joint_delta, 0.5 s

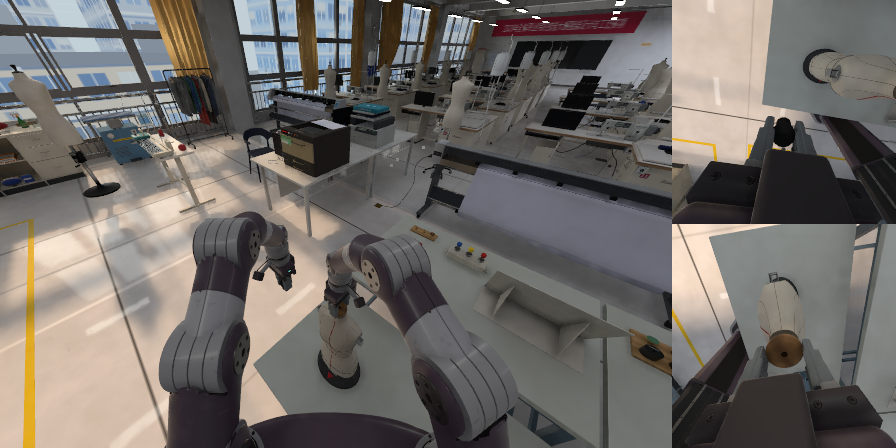R joints -26 32 26 83 -1 39 -25, 455 2 489, 0 -1 -100, 78 -63 0, 50. L joints 1 41 6 89 0 45 -42, 522 197 520, 0 0 -100, -67 -75 0, 28. Torso joints 987. Base. Camera 31 3 1176, 79 2 -62, 3 -100 0

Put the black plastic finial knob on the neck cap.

R500509505497500488500491 L500500500500500500500491 B500500500
